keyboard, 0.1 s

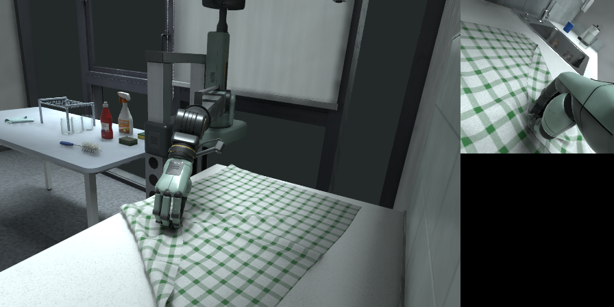R -97 366 618, -1 100 -6, -20 -6 -98, 1, tips 16 43 121, 21 58 124, 4 59 124, -13 58 122. Camera 1292, 2 30 95, 100 -7 0

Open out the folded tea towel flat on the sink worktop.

> r6 x1 thumb 0 2 -1 index -1 -1 0 middle 0 -1 0 ring 0 0 1
